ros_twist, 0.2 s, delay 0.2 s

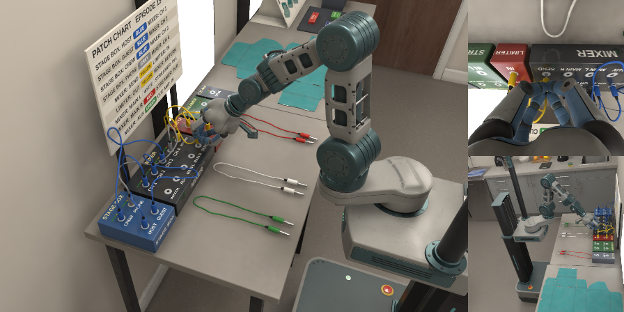R 623 -14 953, 61 -2 -79, 56 71 42, 3, tips 0 -7 159, 11 0 159, 0 15 156, -14 0 156. Base. Camera 215 845 1758, 24 -69 -68, -94 -35 2

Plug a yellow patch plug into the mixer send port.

twist: {linear: {x: -0.002, y: -0.001, z: -0.016}, angular: {x: 0.00, y: 0.00, z: 0.00}}
gripper: {position: 0.000}
thumb: {thumb_x: 0.000, thumb_y: 0.000, thumb_z: 0.000}
index: {index_x: 0.000, index_y: 0.000, index_z: 0.000}
middle: {middle_x: 0.000, middle_y: 0.001, middle_z: -0.005}
ring: {ring_x: 0.000, ring_y: 0.000, ring_z: 0.000}
cmd_vel: {linear: {x: 0.000, y: 0.000}, angular: {z: 0.00}}
